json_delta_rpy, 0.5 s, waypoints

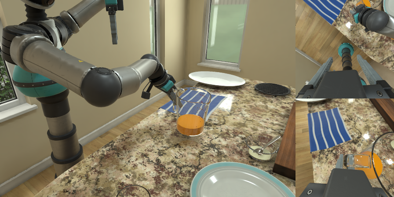R 498 -70 110, 52 25 -82, 41 -91 -2, 10. L 269 4 366, 0 0 -100, 0 -100 0, 80. Camera 299 -811 488, 9 90 -42, 99 -12 -3

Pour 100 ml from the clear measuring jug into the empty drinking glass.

{"right": {"position": {"x": 9.1, "y": 28.1, "z": -36.1}, "rotation": {"roll": -2.2, "pitch": -0.7, "yaw": 8.5}, "grip": 0.00}, "left": {"position": {"x": -0.2, "y": 0.1, "z": 0.0}}}
